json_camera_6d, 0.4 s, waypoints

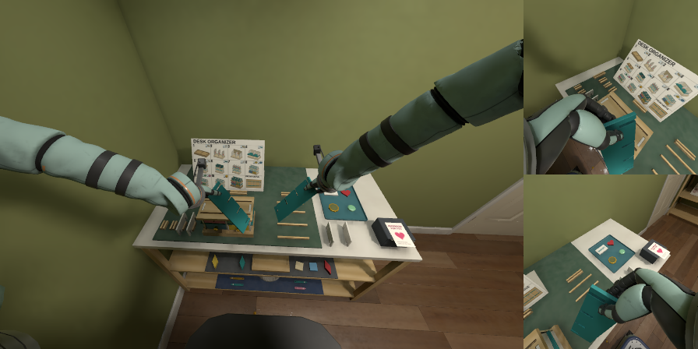R 157 48 585, -56 29 78, 83 18 53, 1, tips 13 32 104, 19 45 105, 4 47 106. L -146 62 563, 60 15 78, 80 -9 -60, 1, tips 13 -31 104, 18 -45 105, 4 -46 105. Base. Camera 1596, 0 -74 -68
{"right": {"position": [0.157, 0.048, 0.585], "rotation": [-0.018, -0.939, 0.343, 0.830, 0.177, 0.528], "gripper": 0.001, "thumb": [0.013, 0.032, 0.104], "index": [0.019, 0.045, 0.105], "middle": [0.004, 0.047, 0.106]}, "left": {"position": [-0.146, 0.062, 0.563], "rotation": [0.022, -0.985, 0.171, 0.796, -0.086, -0.599], "gripper": 0.001, "thumb": [0.013, -0.031, 0.104], "index": [0.018, -0.045, 0.105], "middle": [0.004, -0.046, 0.105]}, "base": [0.000, 0.000, 0.000]}

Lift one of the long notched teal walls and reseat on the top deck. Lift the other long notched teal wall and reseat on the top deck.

{"right": {"position": [0.154, 0.056, 0.571], "rotation": [0.021, -0.908, 0.419, 0.869, 0.224, 0.441], "gripper": 0.000, "thumb": [0.015, 0.046, 0.099], "index": [0.017, 0.035, 0.101], "middle": [0.004, 0.041, 0.103]}, "left": {"position": [-0.139, 0.065, 0.557], "rotation": [-0.024, -0.967, 0.252, 0.848, -0.153, -0.508], "gripper": 0.000, "thumb": [0.015, -0.045, 0.099], "index": [0.017, -0.036, 0.101], "middle": [0.004, -0.041, 0.102]}, "base": [0.000, 0.001, 0.000]}
